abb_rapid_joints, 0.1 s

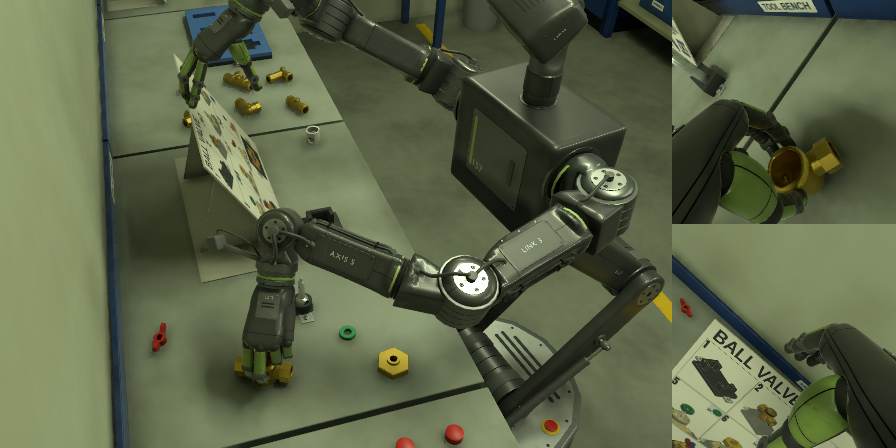R joints 120 30 -74 68 -100 99 -143, 560 -187 334, 0 0 -100, 100 0 0, 96, tips 15 -12 123, 21 106 124, 4 106 125, -13 107 122, -28 104 102. L joints 85 13 -72 61 38 -106 90, 644 158 42, 0 0 -100, -58 -81 0, 36, tips 15 -20 124, 24 -72 125, 5 -71 125, -10 -40 61, -21 -39 55. Torso joints 304. Base. Camera 823 824 928, -32 -68 -66, -90 43 -1
T_ROB_R: MoveAbsJ [120.2,29.8,-74.4,68.4,-100.1,99.0,-143.0], vmax, fine, tool0;
T_ROB_R: g_MoveTo 96.0;
T_ROB_R: Set_thumb [14.9,-11.9,123.1];
T_ROB_R: Set_index [21.1,105.6,124.2];
T_ROB_R: Set_middle [3.9,106.2,125.3];
T_ROB_R: Set_ring [-12.6,106.7,121.6];
T_ROB_R: Set_little [-28.2,104.3,102.2];
T_ROB_L: MoveAbsJ [84.7,13.0,-71.5,60.7,38.5,-105.8,90.4], vmax, fine, tool0;
T_ROB_L: g_MoveTo 36.3;
T_ROB_L: Set_thumb [14.9,-20.2,124.1];
T_ROB_L: Set_index [24.4,-71.7,125.3];
T_ROB_L: Set_middle [5.5,-71.2,125.1];
T_ROB_L: Set_ring [-9.7,-39.8,61.0];
T_ROB_L: Set_little [-20.8,-39.3,55.3];
Set_torso [304.5];
Set_base [0.0,0.0,0.0];

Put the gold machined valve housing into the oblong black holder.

T_ROB_L: MoveAbsJ [84.9,12.8,-71.5,60.5,38.5,-105.9,90.3], vmax, fine, tool0;
T_ROB_L: g_MoveTo 21.3;
T_ROB_L: Set_thumb [16.9,-38.4,120.1];
T_ROB_L: Set_index [22.2,-61.1,123.2];
T_ROB_L: Set_middle [6.1,-61.8,122.1];
T_ROB_L: Set_ring [-9.7,-39.9,58.7];
T_ROB_L: Set_little [-20.6,-39.3,53.9];
